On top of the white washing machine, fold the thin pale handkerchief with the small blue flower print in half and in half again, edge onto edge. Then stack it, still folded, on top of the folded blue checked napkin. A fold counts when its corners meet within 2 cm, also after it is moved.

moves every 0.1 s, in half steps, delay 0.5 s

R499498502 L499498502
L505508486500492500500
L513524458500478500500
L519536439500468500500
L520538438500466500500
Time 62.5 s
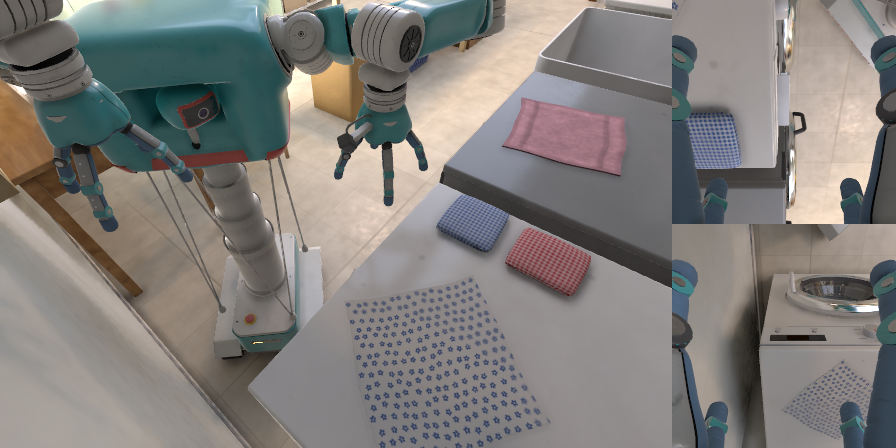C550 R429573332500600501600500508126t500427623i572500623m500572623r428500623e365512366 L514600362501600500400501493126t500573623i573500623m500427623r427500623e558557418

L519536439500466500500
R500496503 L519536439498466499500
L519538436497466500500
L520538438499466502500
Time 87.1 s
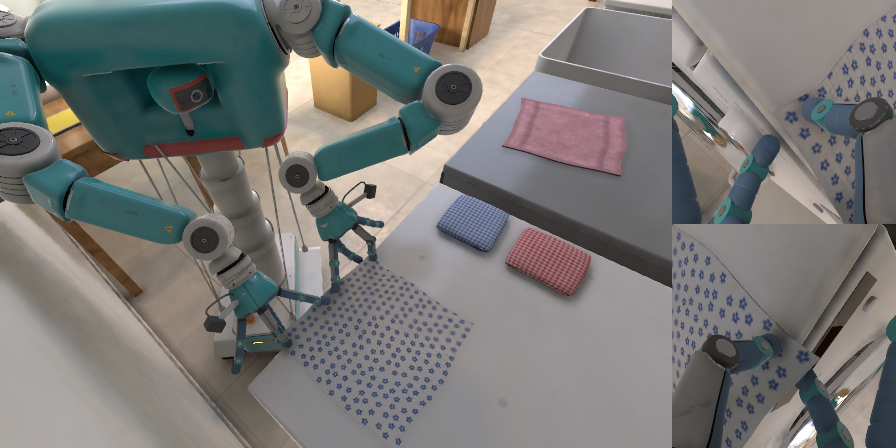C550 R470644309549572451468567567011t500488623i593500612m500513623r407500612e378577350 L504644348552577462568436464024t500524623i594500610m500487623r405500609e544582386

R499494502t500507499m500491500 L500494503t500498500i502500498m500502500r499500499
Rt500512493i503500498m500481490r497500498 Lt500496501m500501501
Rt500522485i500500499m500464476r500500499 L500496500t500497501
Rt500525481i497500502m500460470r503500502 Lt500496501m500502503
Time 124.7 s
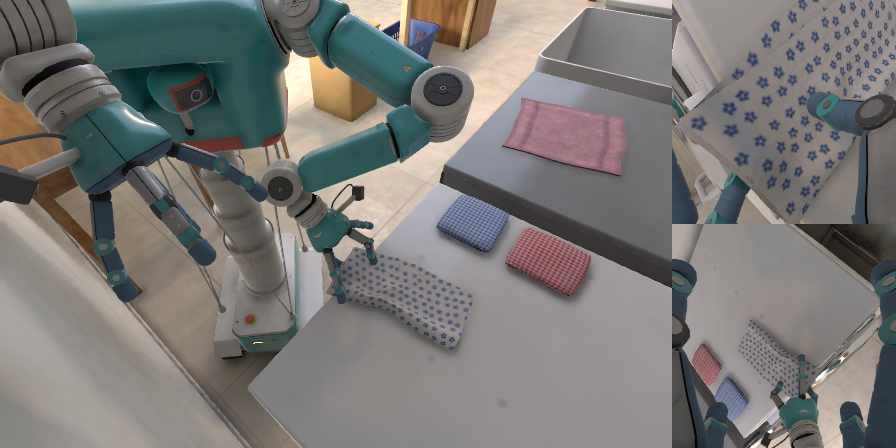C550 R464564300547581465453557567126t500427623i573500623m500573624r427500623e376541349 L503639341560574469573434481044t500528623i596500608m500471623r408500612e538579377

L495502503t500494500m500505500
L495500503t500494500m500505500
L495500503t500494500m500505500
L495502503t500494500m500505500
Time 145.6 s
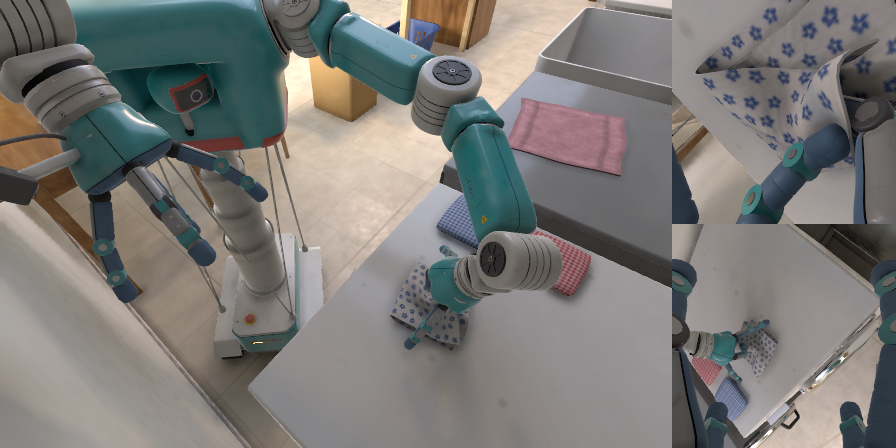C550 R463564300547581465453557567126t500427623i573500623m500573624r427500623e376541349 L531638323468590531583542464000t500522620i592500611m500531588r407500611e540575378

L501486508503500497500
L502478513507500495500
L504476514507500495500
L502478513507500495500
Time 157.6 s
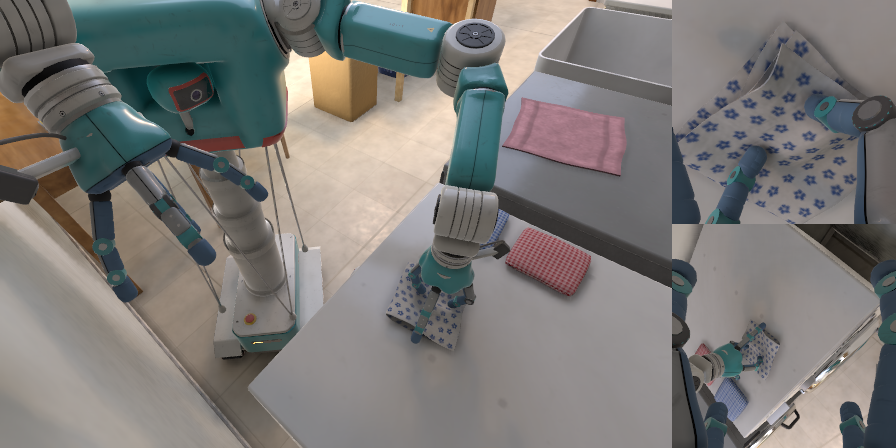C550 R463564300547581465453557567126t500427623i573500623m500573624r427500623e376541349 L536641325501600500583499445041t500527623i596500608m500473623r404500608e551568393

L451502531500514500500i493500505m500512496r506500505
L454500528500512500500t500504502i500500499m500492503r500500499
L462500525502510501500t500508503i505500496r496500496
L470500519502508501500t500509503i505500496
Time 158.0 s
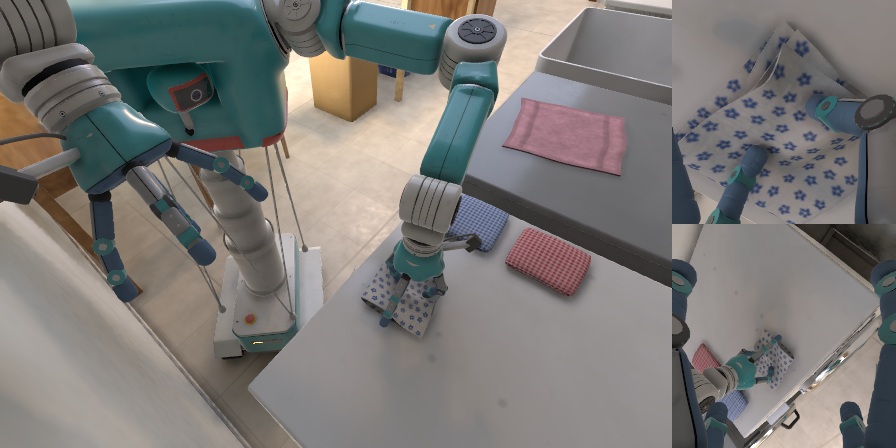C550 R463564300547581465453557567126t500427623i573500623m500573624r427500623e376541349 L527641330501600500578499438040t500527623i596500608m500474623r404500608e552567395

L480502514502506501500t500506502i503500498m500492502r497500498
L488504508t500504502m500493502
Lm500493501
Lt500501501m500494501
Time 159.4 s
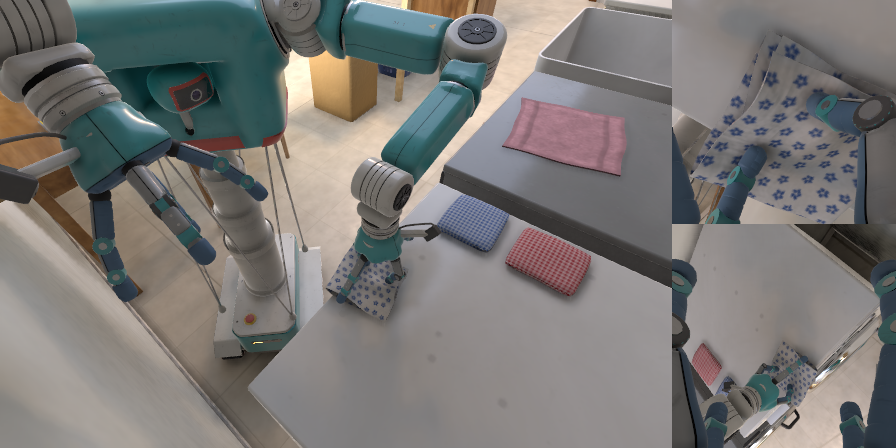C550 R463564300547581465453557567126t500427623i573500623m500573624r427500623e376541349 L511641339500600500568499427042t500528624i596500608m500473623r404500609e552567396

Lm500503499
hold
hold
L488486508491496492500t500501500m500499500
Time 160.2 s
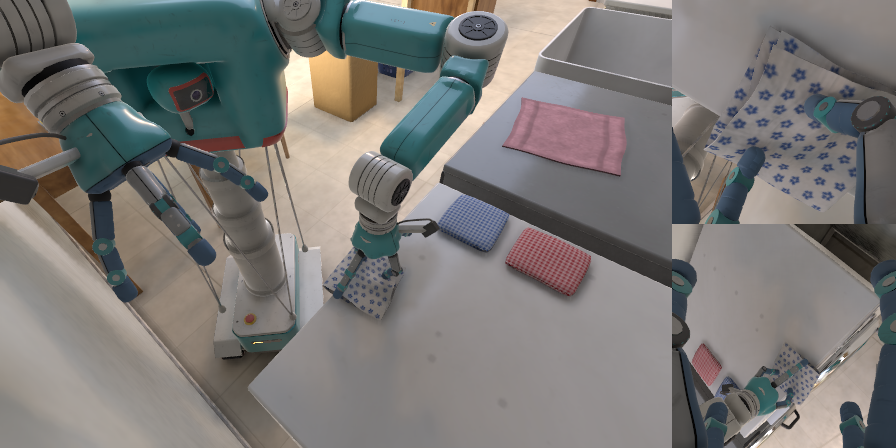C550 R464564300547581465453557567126t500427623i573500623m500573624r427500623e376541349 L510639340500600501568501427041t500527624i596500608m500472623r404500609e552566396

L459506522479484476500
L467516519479484476500
L475522513479484476500
L482528511479482476500
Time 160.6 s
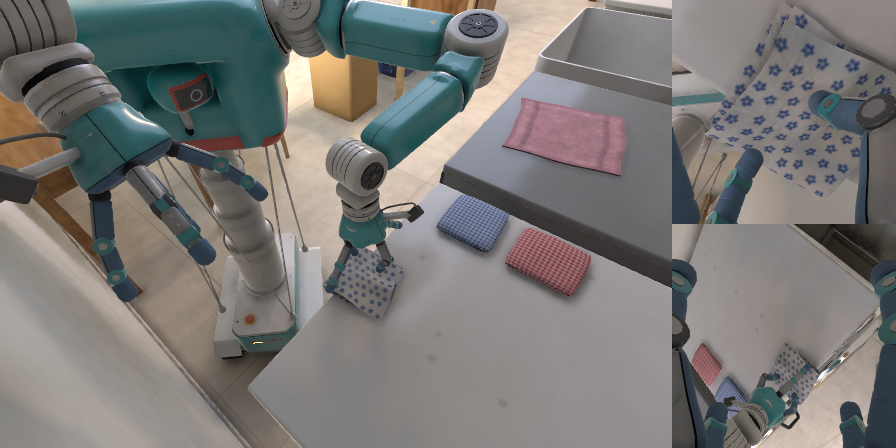C550 R463564300547581465453557567126t500427623i573500623m500573624r427500623e376541349 L505635342510599491571486431049t500531624i596500608m500469623r404500609e552565395

L488530508479482476500
L495528503480484477500e461534466
L503524500482486481500e467512468
L515516495485490487500
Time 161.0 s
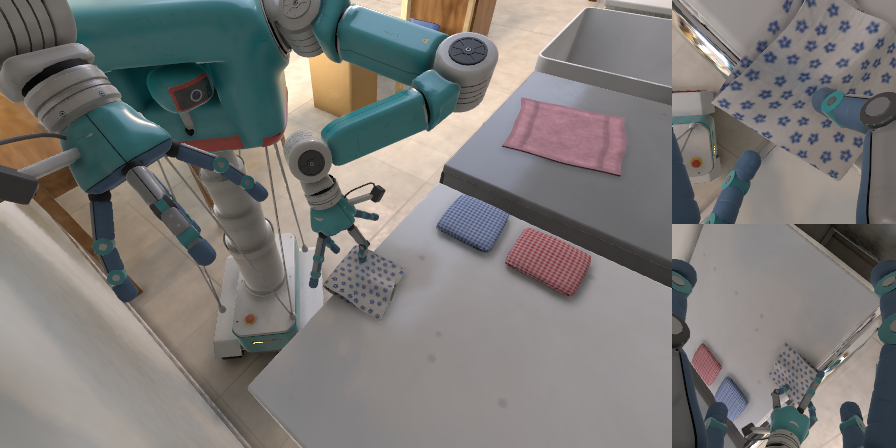C550 R463564300547581465453557567126t500427623i573500623m500573624r427500623e376541349 L497637346529593477573463443052t500533624i596500608m500467623r404500609e547572387

L526510488491494492500
L532504485495498496500
L530496484
L523490486
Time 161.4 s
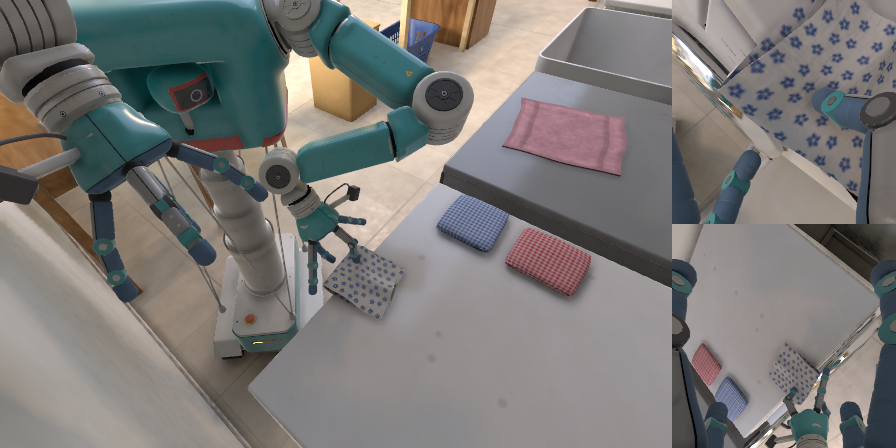C550 R464564300547581465453557567126t500427623i573500623m500573624r427500623e376541349 L494643347548581468571442460052t500533624i596500608m500467623r404500609e538582379

L518484489
L508480494
L501480498
L499486502
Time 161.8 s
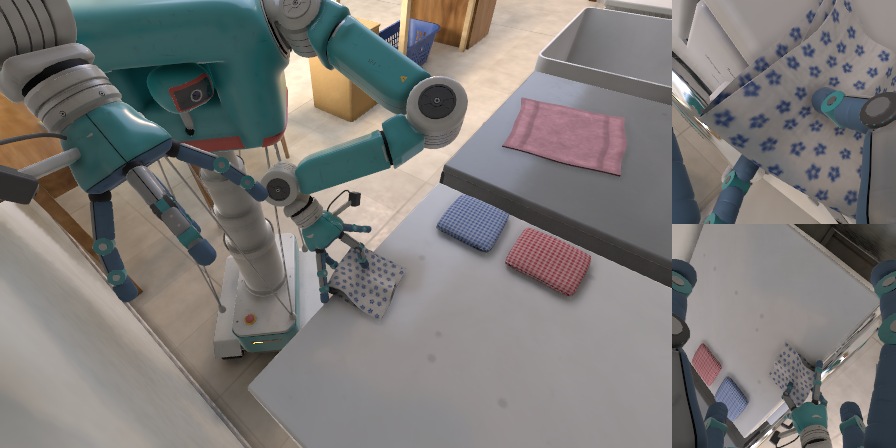C550 R464564300547581465453557567126t500427623i573500623m500573624r427500623e376541349 L499646345556575464568434469052t500533624i596500608m500467623r404500609e537582378

L500494503
hold
hold
L497500503t500495500m500505500
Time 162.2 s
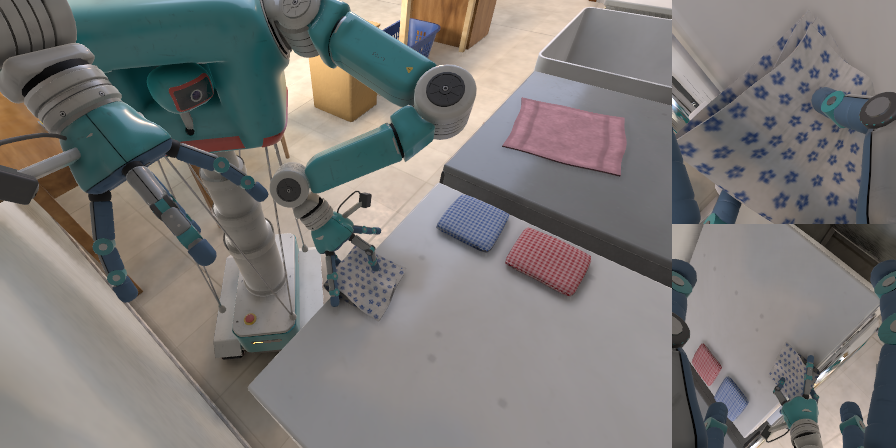C550 R464564300547581465453557567126t500427623i573500623m500573624r427500623e376541349 L503643342556575464568434468052t500533624i596500608m500467623r404500609e540579380

L496500505t500494500
L495500503t500494500m500505500
L495498503t500494500m500505500
L496496505t500494500m500505500
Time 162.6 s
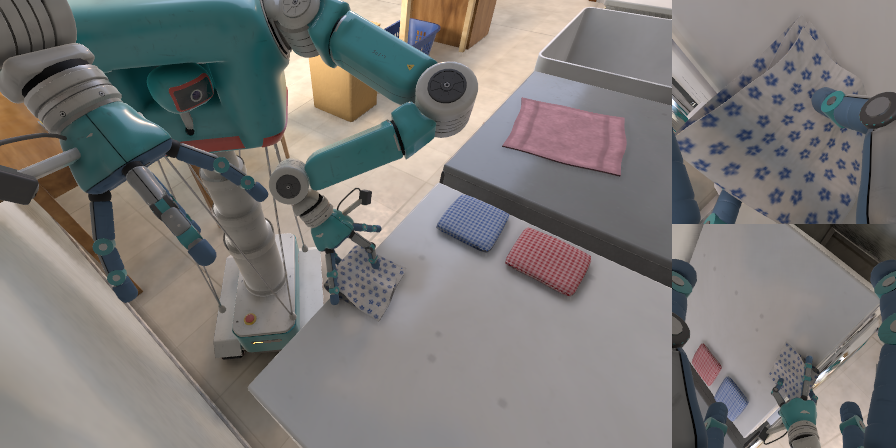C550 R464564300547581465453557567126t500427623i573500623m500573624r427500623e376541349 L503642342556575464568434468052t500533624i596500608m500467623r404500609e540578380

L496494505t500494500m500505500
L496494505t500494500m500506500
L495494503t500494500m500506500
Lt500494500m500506500
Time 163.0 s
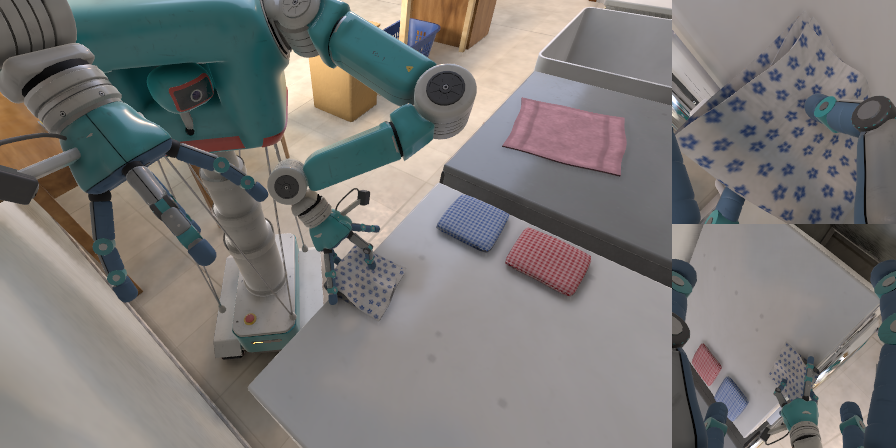C550 R464564300547581465453557567126t500427623i573500623m500573624r427500623e376541349 L503642342556575464568434468043t500527624i596500608m500471623r404500609e540579379

L496496502t500494500m500506500
Lt500494500m500506500
L497496503t500494499m500506499
L497496503t500494499m500506499
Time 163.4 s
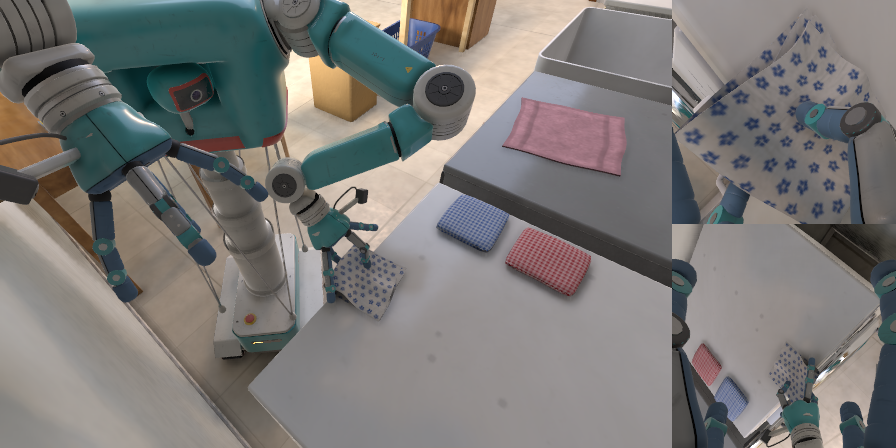C550 R464564300547581465453557567126t500427623i573500623m500573624r427500623e376541349 L502642343556575464568434468028t500519624i596500608m500478623r404500609e539579379

Lt500494500m500506500
L497498500t500495500m500505500
L496498502t500495500m500506500
Lt500493499m500507499
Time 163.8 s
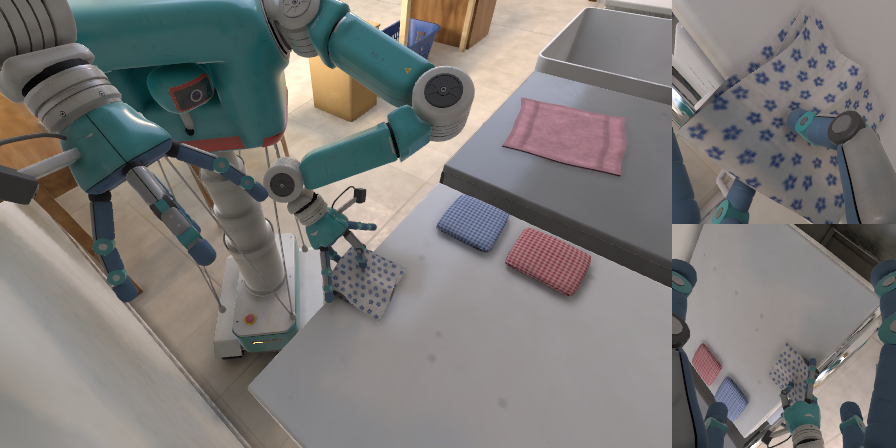C550 R464564300547581465453557567126t500427623i573500623m500573624r427500623e376541349 L501642343556575464568434468014t500511624i596500608m500484624r404500609e539579379

Lt500493499m500508499
L502498501t500497498m500510500
Lt500485491i499500501m500521488r501500501
Lt500475484i496500503m500533475r503500503
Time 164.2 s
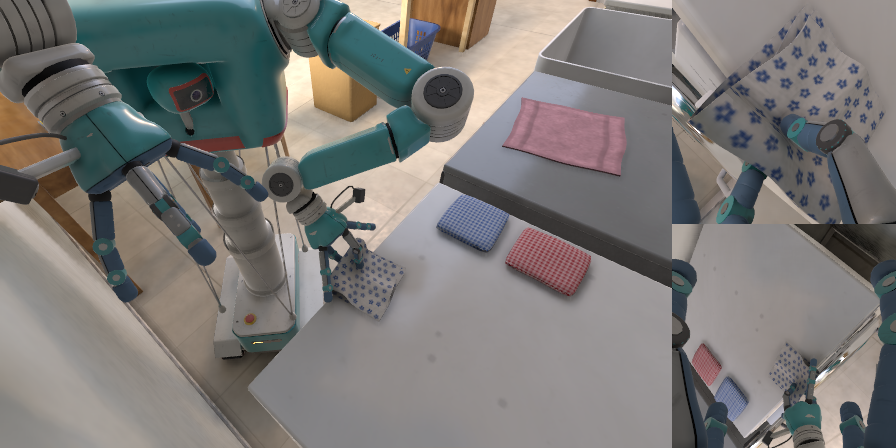C550 R464564300547581465453557567126t500427623i573500623m500573624r427500623e376541349 L501642343556575464568434468005t500506624i596500608m500488624r404500609e538580378

Lt500480489i495500504m500526482r505500504
Lt500486493m500520488
Lt500490495i495500503m500516491
L499498502i497500502m500517491r502500502
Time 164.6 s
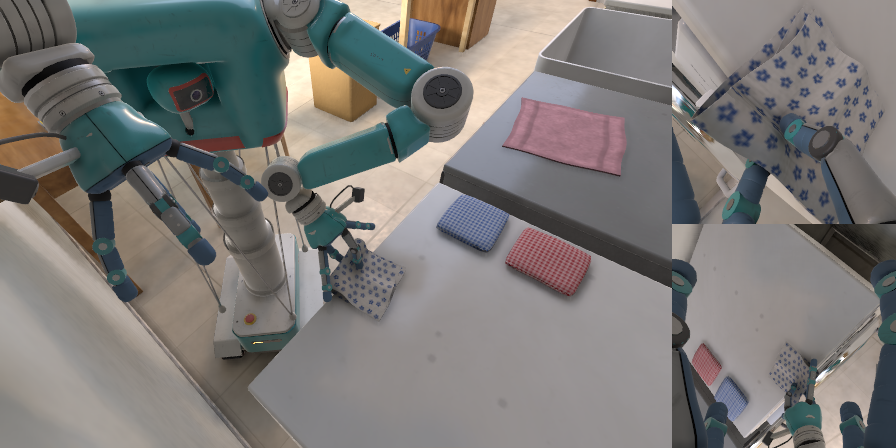C550 R463564300547581465453557567126t500427623i573500623m500573624r427500623e376541349 L500641343556575464568434468003t500506626i596500608m500489627r404500609e538580378

L500492503i499500501
L502482501r501500501
L504470501501502498500t500489494m500519490r498500498
L508460499t500488493i499500501m500520488r498500498e510468501
L515450495504504501500t500487492m500522487r499500499
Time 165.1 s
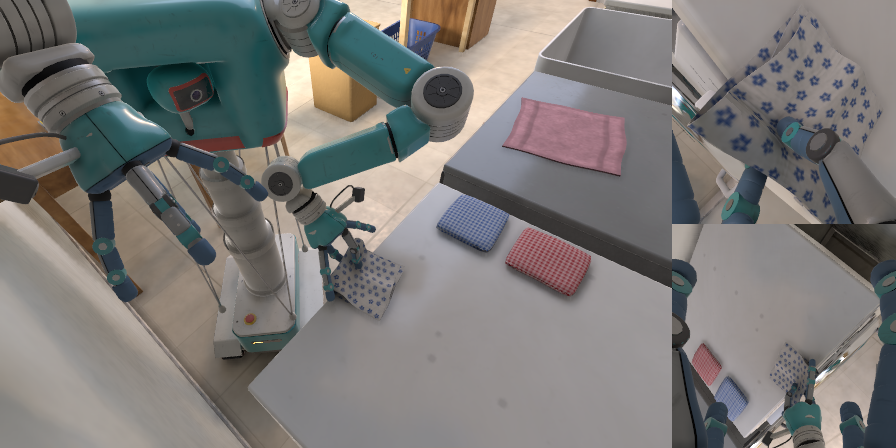C550 R463564300547581465453557567126t500427623i573500623m500573624r427500623e376541349 L500641343556575464568434468001t500503625i591500613m500489627r409500613e538579378

L524442491506508502500t500486492i498500501m500523487
L533436489507510504500t500485491i499500501m500524485
L540434490507510504500i499500501m500526485
L550436491507510504500t500484490i498500501m500527483r498500499
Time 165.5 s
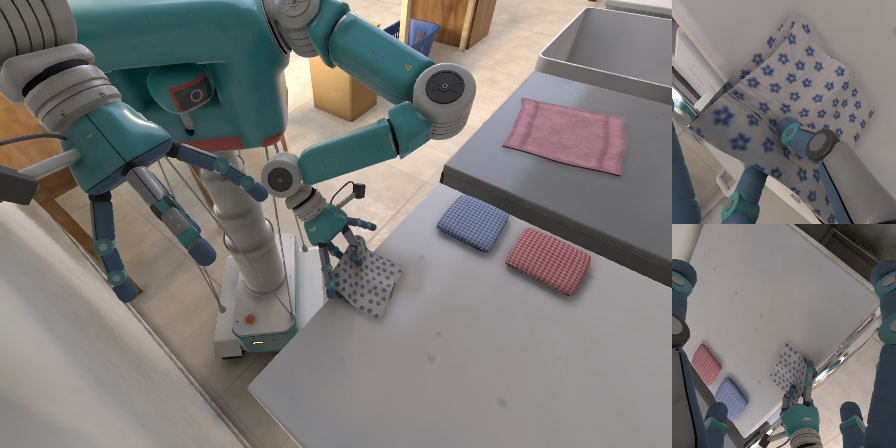C550 R464564300547581465453557567126t500427623i573500623m500573624r427500623e376541349 L501638343556575464568434467001t500503625i590500614m500489627r410500614e539577378

L560440492508510507500t500483489i501500499m500528482
L566448497506508505500t500482488i501500499m500529481r499500499
L570458503505508504500t500481488i498500501m500530480
L567470508503506503500t500480487m500531479r502500501
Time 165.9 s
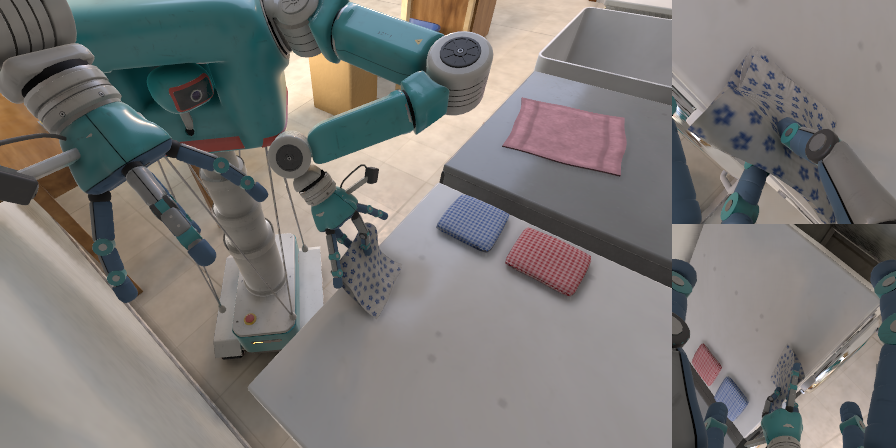C550 R464564300547581465453557567126t500427623i573500623m500573624r427500623e376541349 L506626341553577464567436461000t500502625i588500615m500489627r411500615e545566383

L559480512502504501500t500480486i496500502m500533477r503500502
L535490509502502501500t500479485i496500502m500534476r504500503
Lt500478484i497500502m500535474r505500503
L500496500t500477484m500536473
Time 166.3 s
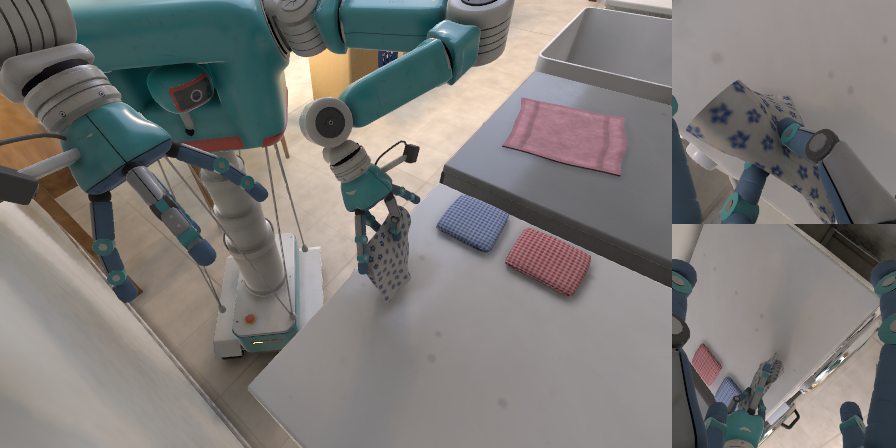C550 R464564300547581465453557567126t500427623i573500623m500573624r427500623e376541349 L517615339548581465566441454000t500502625i588500615m500489627r410500614e553554397

Lt500477483i498500501m500537472
Lt500476482i498500501m500538470r503500502
Lt500475481i498500501m500538469r503500502
Li498500501m500539468r504500502
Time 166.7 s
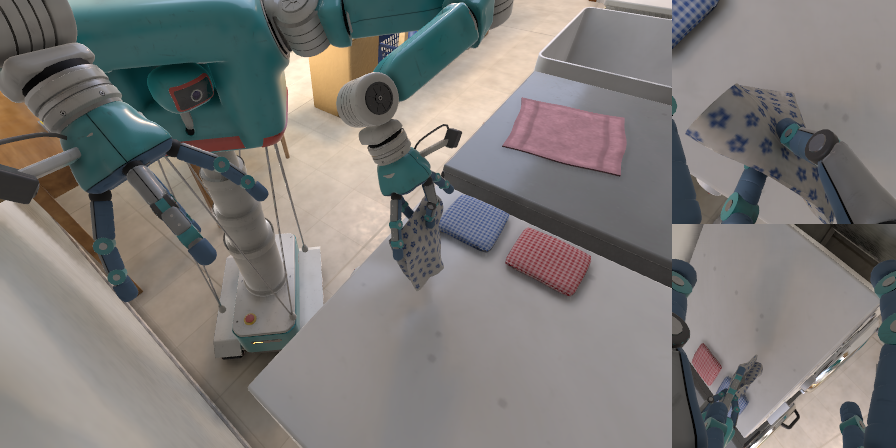C550 R464564300547581465453557567126t500427623i573500623m500573624r427500623e376541349 L531610341545582465565443449000t500502624i584500617m500489627r413500616e556548410

Lt500474479i498500501m500540466r502500501
Lt500473479i497500501m500541465r502500501
Lt500472478i497500501m500542464r502500501
Lt500472477i498500501m500542462r503500501
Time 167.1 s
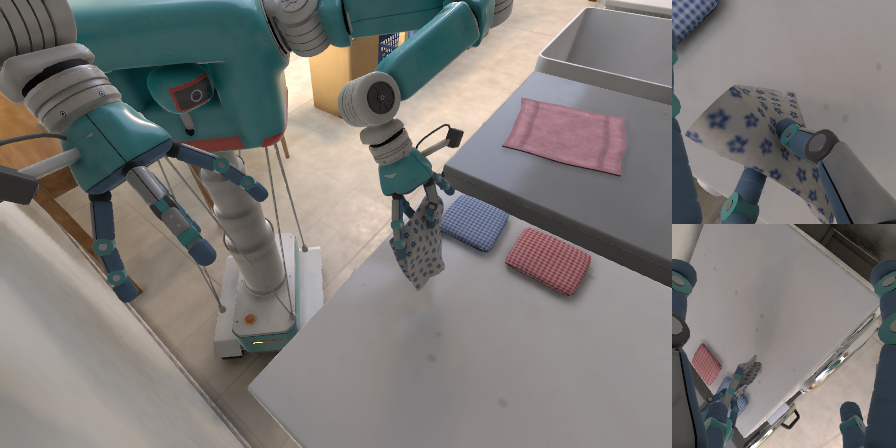C550 R464564300547581465453557567126t500427623i573500623m500573624r427500623e376541349 L531610341545582466565443449000t500502624i581500619m500489627r417500618e556548410

Lt500471476i498500501m500543461
Lr502500501
hold
Li499500501
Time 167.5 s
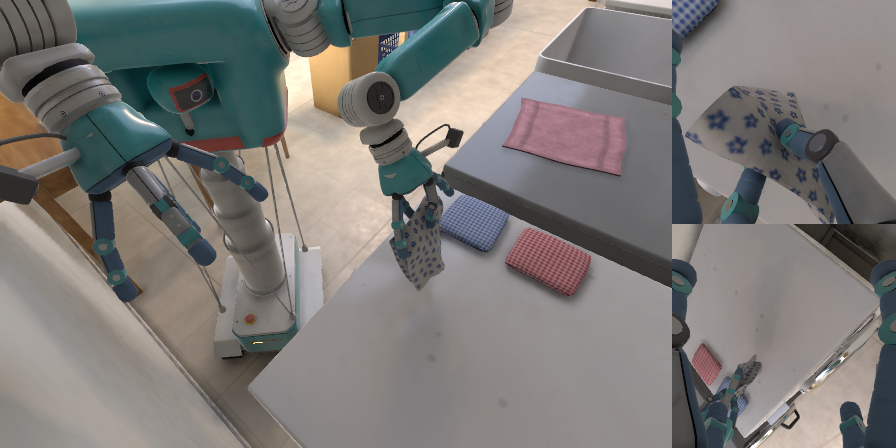C550 R464564300547581465453557567126t500427623i573500623m500573624r427500623e376541349 L531610341545582466565443449000t500502624i579500620m500489626r421500620e556548410

hold
Lr501500500
hold
hold
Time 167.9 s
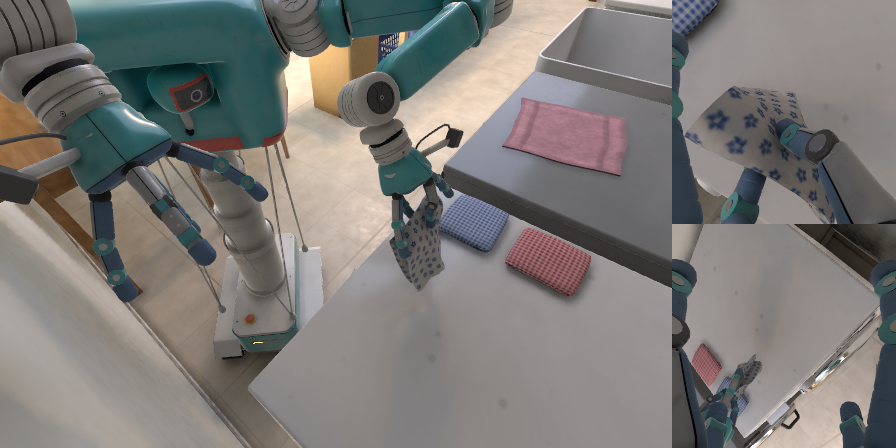C550 R464564300547581465453557567126t500427623i573500623m500573624r427500623e376541349 L531610341545582466565443449000t500502624i577500621m500489626r424500621e556548410

hold
hold
hold
hold
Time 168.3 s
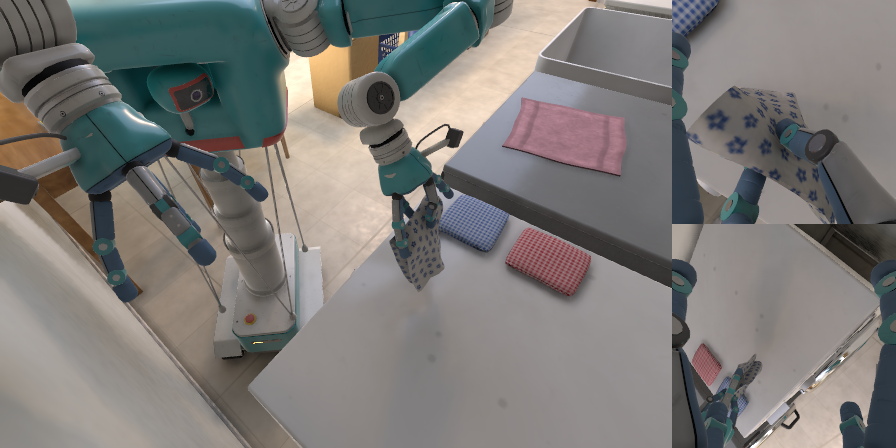C550 R464564300547581465453557567126t500427623i573500623m500573624r427500623e376541349 L531610341545582466565443449000t500502624i576500622m500489626r424500622e556548410

hold
hold
hold
hold
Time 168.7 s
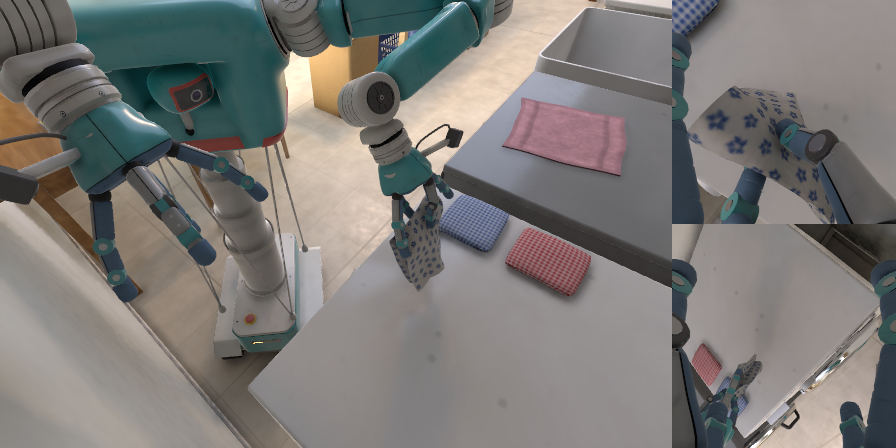C550 R464564300547581465453557567126t500427623i573500623m500573624r427500623e376541349 L531610341545582466565443449000t500502624i576500622m500489626r425500622e556548410

L519496506
L539496510
L559496518
L575494521
L588494524
L595496528
L597500529499500502500
L594502532
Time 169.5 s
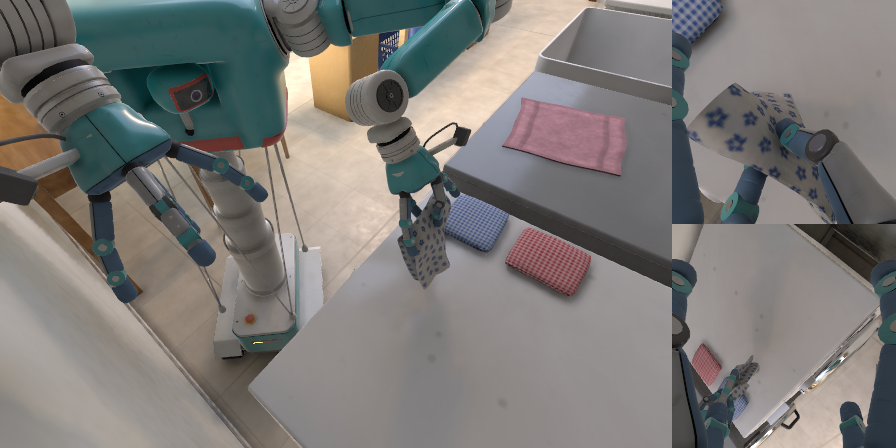C550 R463564300547581465453557567126t500427623i573500623m500573624r427500623e376541349 L535609342545582466565443449000t500502624i576500622m500489626r425500622e557546414

L583504533498500499500
L572506534
L556508530
L540512527
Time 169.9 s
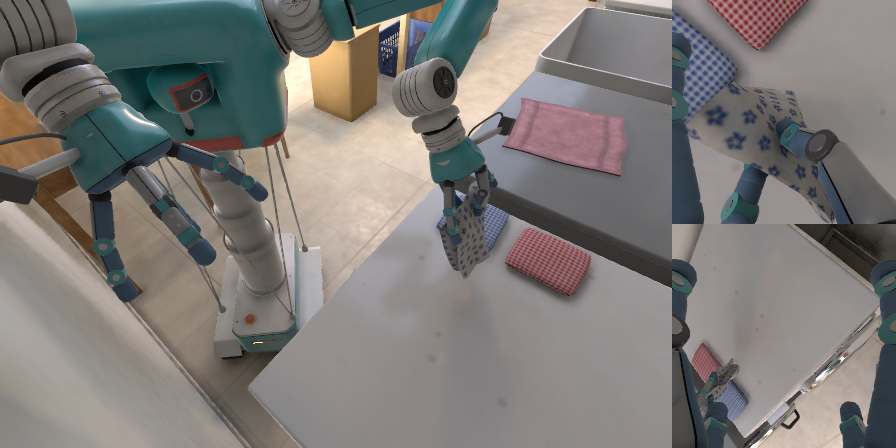C550 R464564300547581465453557567126t500427623i573500623m500573624r427500623e376541349 L551609346545583466565444449000t500502624i576500622m500489626r425500622e557540428

L523514520
L509514514
L497516513
L488518514
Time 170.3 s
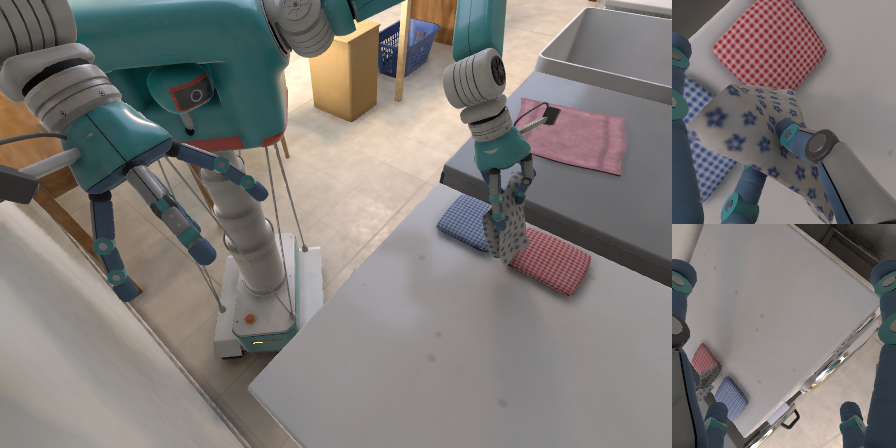C550 R464564300547581465453557567126t500427623i573500623m500573624r427500623e376541349 L573611354545582465565443449000t500502624i576500622m500489626r425500622e555535438

L481516518
L476514521e499502510
L473516524
L472518526
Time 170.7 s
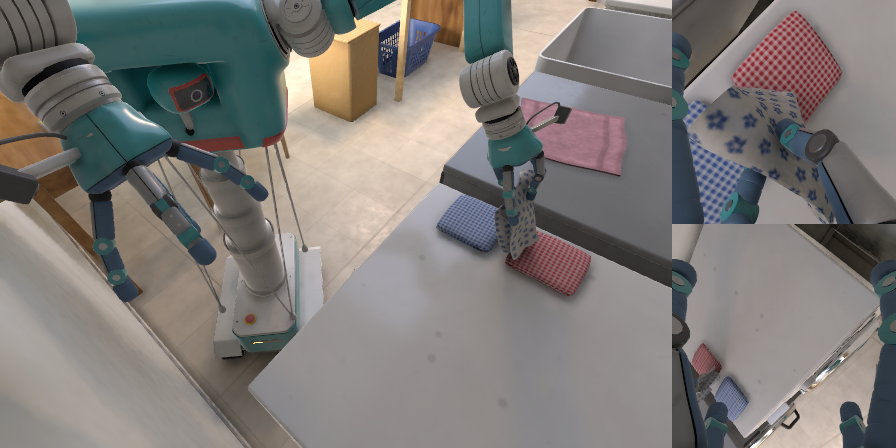C550 R464564300547581465453557567126t500427623i573500623m500573624r427500623e376541349 L579614358545582465565443449000t500502624i576500622m500489626r425500622e554534440

L472524526
L472528526
L473532524498500499500
L475534523
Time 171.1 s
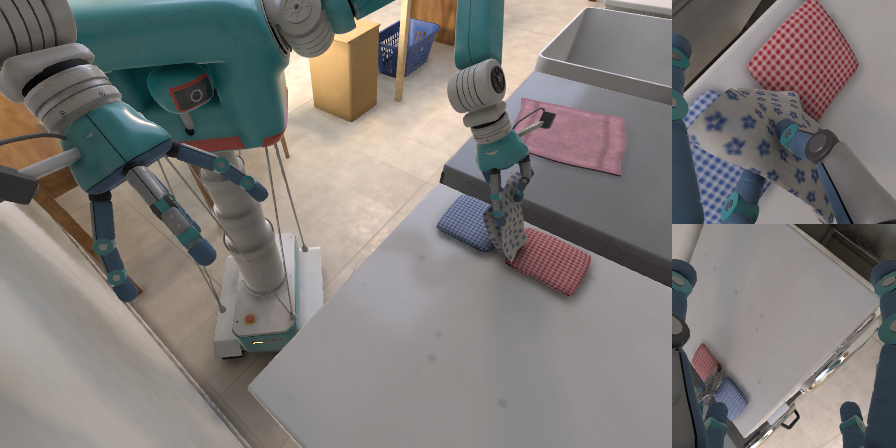C550 R464564300547581465453557567126t500427623i573500623m500573624r427500623e376541349 L576618361545582465565443449000t500502624i576500622m500489626r425500622e554534441

L475532523498500496500
L477528520
L480524520498500499500
L483520517
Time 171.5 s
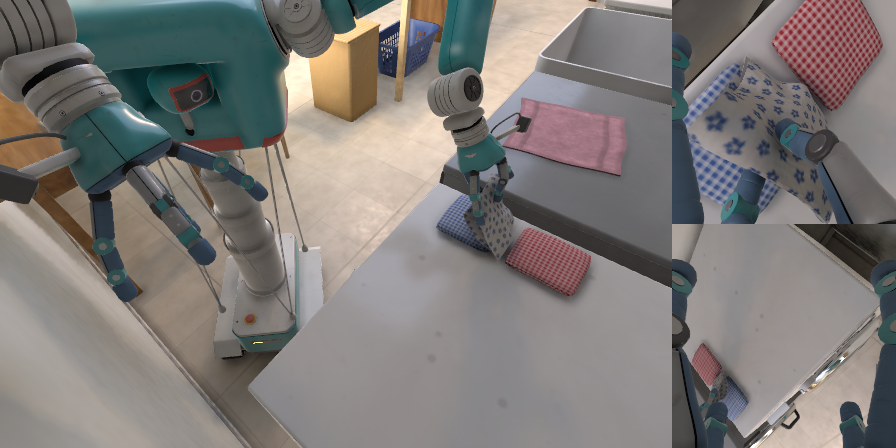C550 R463564300547581465453557567126t500427623i573500623m500573624r427500623e376541349 L569624367545582465565443449000t500502624i576500622m500489626r425500622e554534442

L487514512
L492508509
L495502506
hold
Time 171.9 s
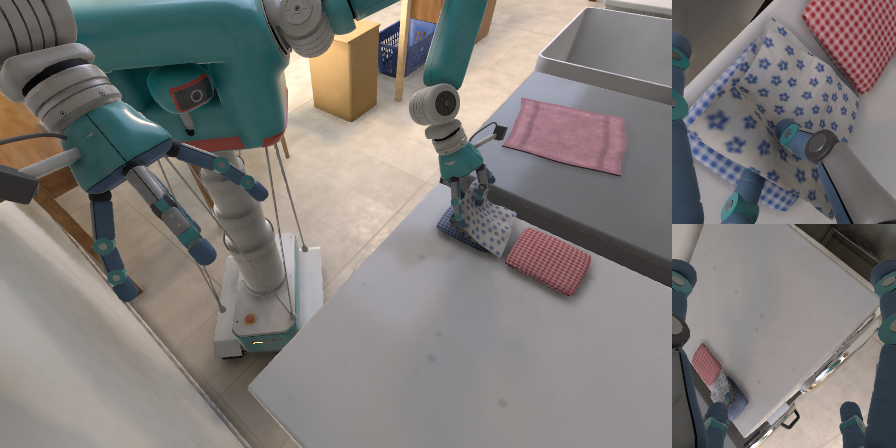C550 R464564300547581465453557567126t500427623i573500623m500573624r427500623e376541349 L564631371547581464564441450000t500502624i576500622m500489627r425500622e555536440

hold
hold
hold
L496502505t500475479i501500499m500540465r498500500
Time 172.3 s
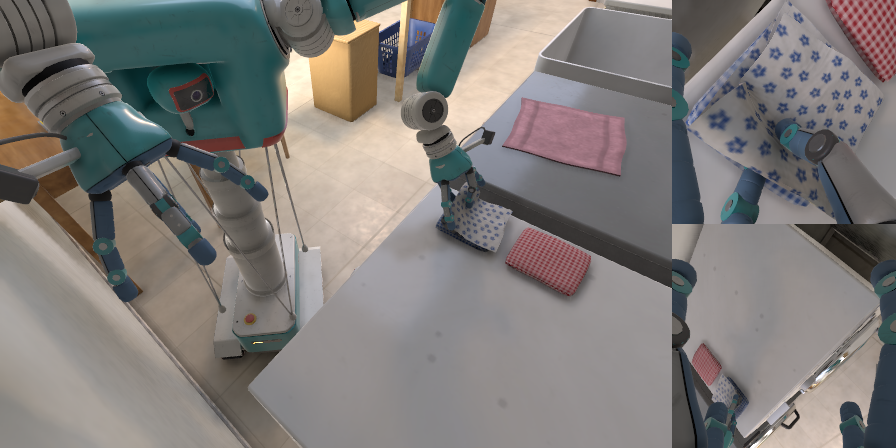C550 R464564300547581465453557567126t500427623i573500623m500573624r427500623e376541349 L560635374547581463563441450000t500502624i576500622m500489627r425500622e556538438

L495504509t500494492i509500495m500521483r492500496
L496502507t500516498i515500491m500492495r485500492
L499498504t500530500i518500489m500478497r488500493
L500494503t500529500i513500491m500474499r489500492
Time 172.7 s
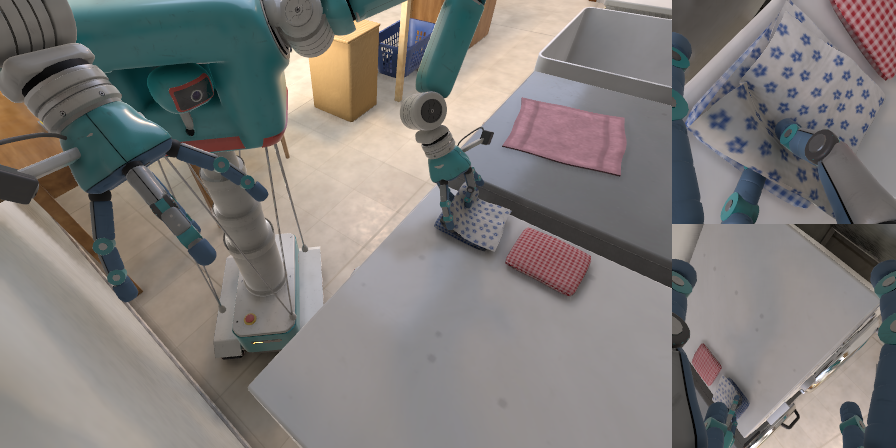C550 R464564300547581465453557567126t500427623i573500623m500573624r427500623e376541349 L560635375547581464563441450000t500502624i576500622m500489627r425500622e556538438

Lt500519500m500479501r495500496
L500496500t500506500i503500497m500483501r495500496
L500496500m500484502
L499496502502500501500i501500499m500485502
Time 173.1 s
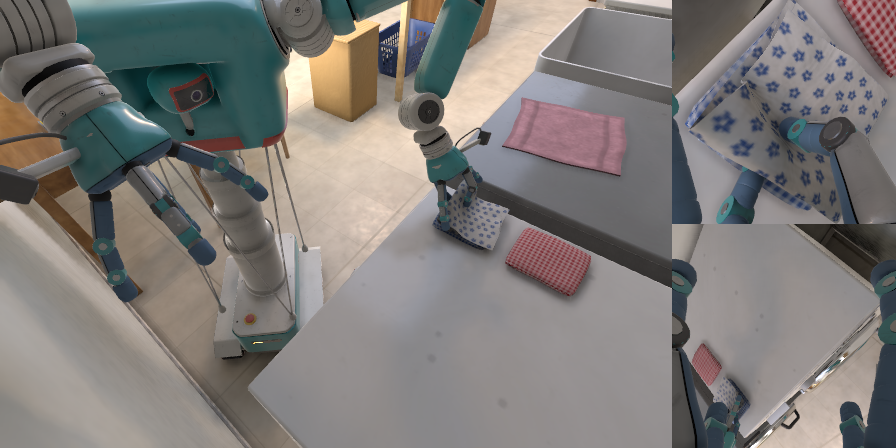C550 R464564300547581465453557567126t500427623i573500623m500573624r427500623e376541349 L559636376547581463564441450008t500510622i586500616m500488622r414500617e556538438

L496496505i502500498m500486502r497500497
L495496506503500503500i502500498m500487503
L493496508503500505500i503500497m500488503
L491496511i502500498
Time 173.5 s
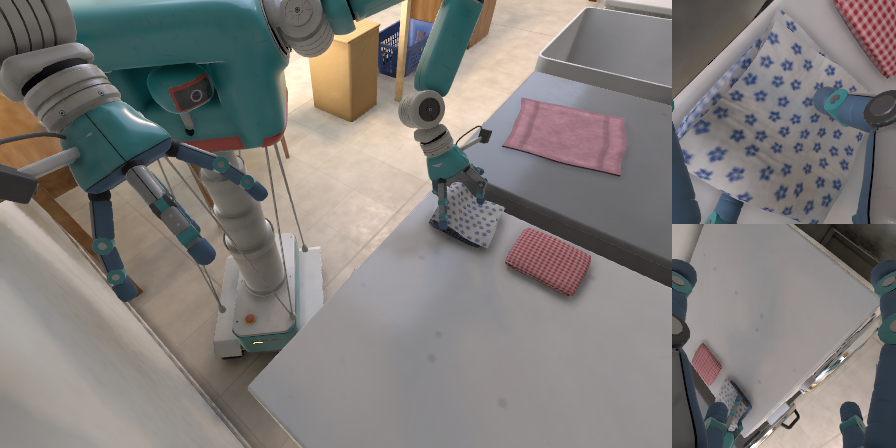C550 R463564300547581465453557567126t500427623i573500623m500573624r427500623e376541349 L559635375547581464563441450049t500534623i595500610m500472621r407500612e556537439

L487498512503500503500r498500498
L485498514506500505500
L485498514506500508500m500492502
L487492512505500510500i502500498m500494501r498500498
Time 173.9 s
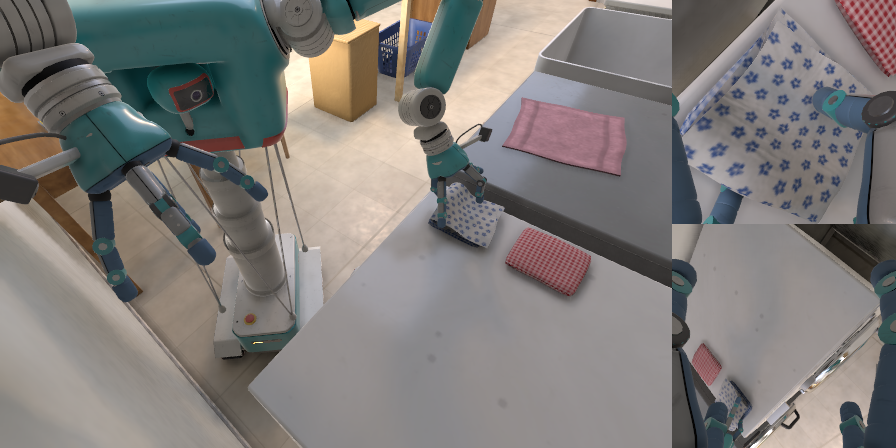C550 R463564300547581465453557567126t500427623i573500623m500573624r427500623e376541349 L559634376545582465564443449054t500533623i594500611m500466622r406500611e555537439

L491480508506500511500m500501500
L490458499509500511500m500507499
L490438494511500515500i502500498m500508499r498500498
L492422488512500516500e482480535
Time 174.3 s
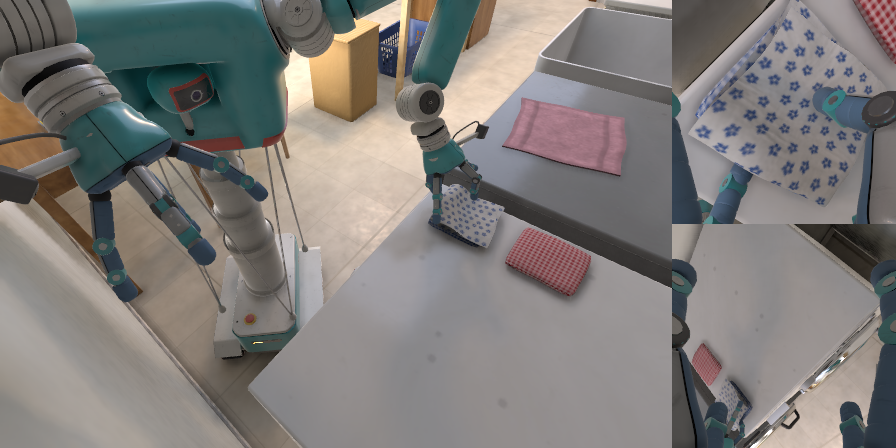C550 R463564300547581465453557567126t500427623i573500623m500573624r427500623e376541349 L556634379542585468567447448057t500533623i593500611m500463623r407500612e554535441

L495412482512500516500i504500496r498500498
L496414480511500518500
L496420480511502518500
L496434483509502514500
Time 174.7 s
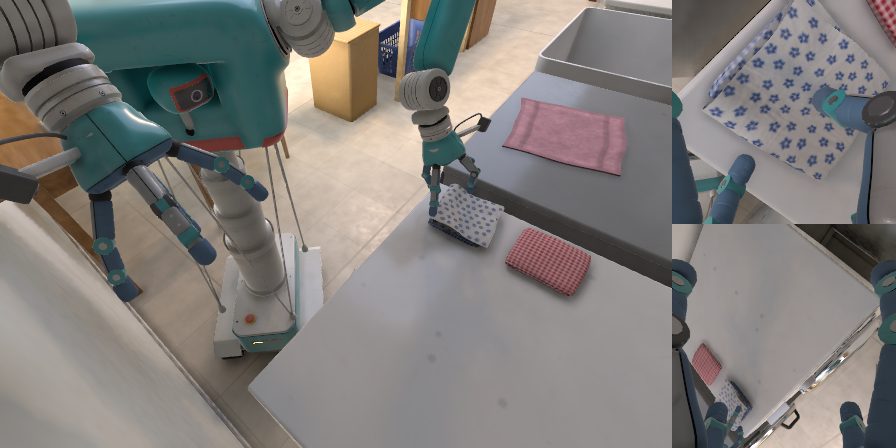C550 R464564300547581465453557567126t500427623i573500623m500573624r427500623e376541349 L554628379535590473571456445058t500533623i592500612m500462624r408500612e552532444

L498452487508500509500r496500497
L500476494
L500492500
Lr497500497
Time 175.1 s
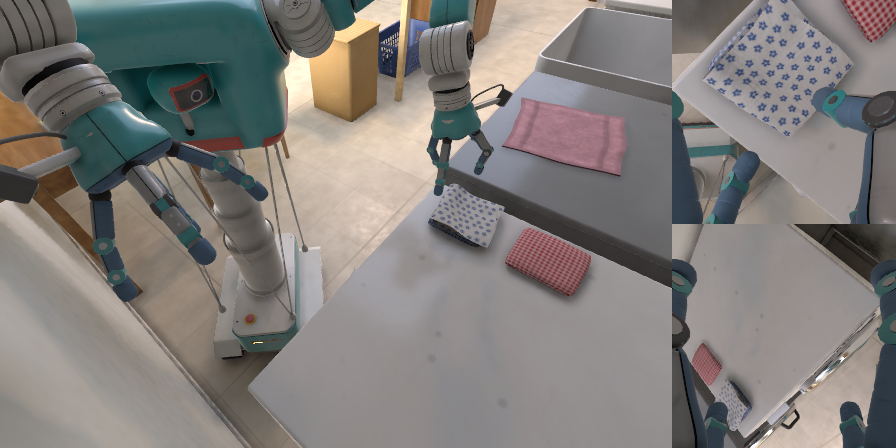C550 R464564300547581465453557567126t500427623i573500623m500573624r427500623e376541349 L553610376524595482575470442054t500533623i592500612m500466623r410500614e549528451

Lr497500497
L504498501498500499500t500504500m500496500r497500497
L521502500495500493500t500512500m500488500
L538504499489500488500t500520500m500480500
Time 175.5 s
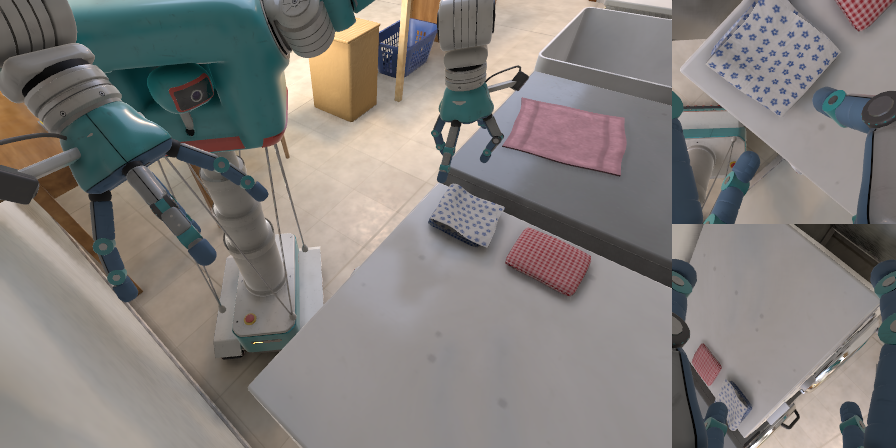C550 R464564300547581465453557567126t500427623i573500623m500573624r427500623e376541349 L552602373518597486577477440054t500533623i592500612m500466623r408500612e549528450

L545506497489500485500t500523500m500475500
L545506497488500484500t500526499m500473499
L545506497488500484500t500519500m500479499
L547506498488500484500t500512500
L548504497488500484500t500505500
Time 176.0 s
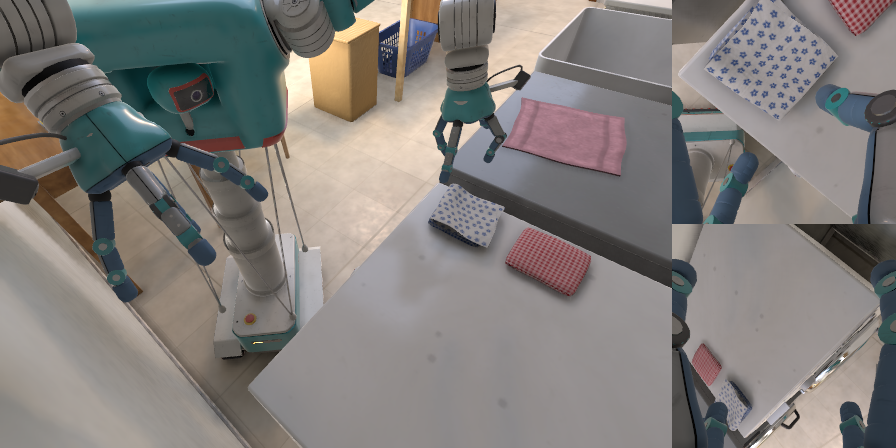C550 R463564300547581465453557567126t500427623i573500623m500573624r427500623e376541349 L554602373521597484576474441062t500538623i592500612m500462624r407500611e549528451

L542504497489500485500e502504504
L525502498
hold
hold
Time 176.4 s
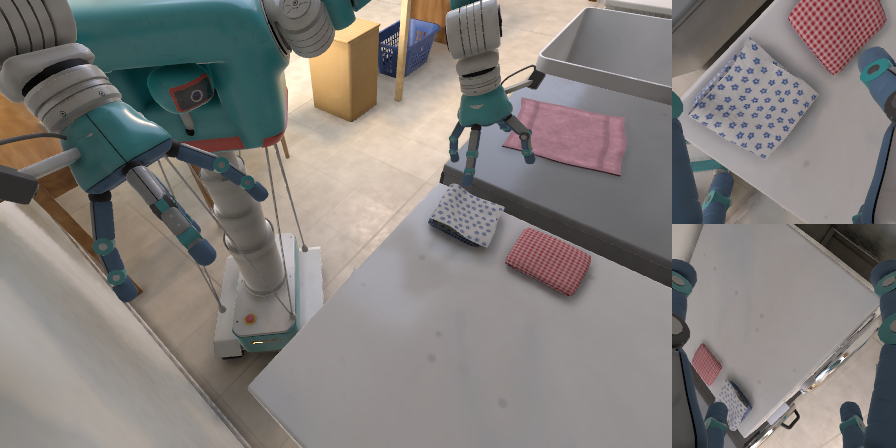C550 R464564300547581465453557567126t500427623i573500623m500573624r427500623e376541349 L565604372531592476572460443123t500568623i592500612m500432624r407500611e548527453

Lt500499500
L496494502
L482474500502500504500
L463454497505500507500
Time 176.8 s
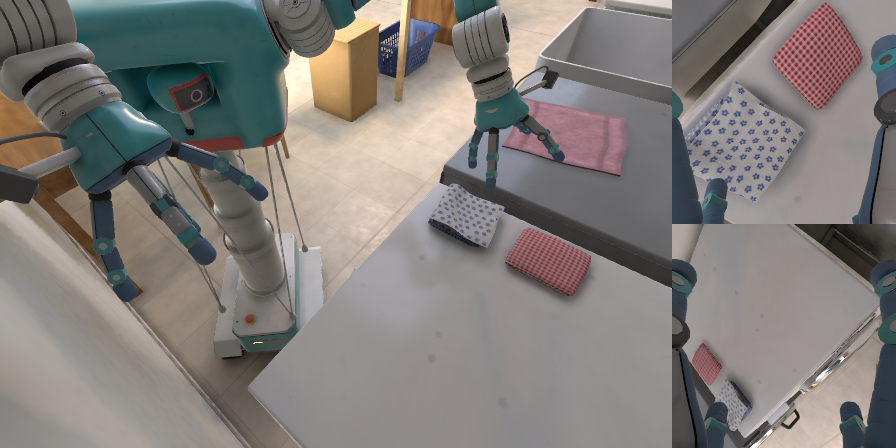C550 R464564300547581465453557567126t500427623i573500623m500573624r427500623e376541349 L573605371540586469568450446126t500573623i592500612m500427623r407500611e548527453

L456446496506500508500
L457446497506500508500
L457444497506500508500
L459448498506500508500
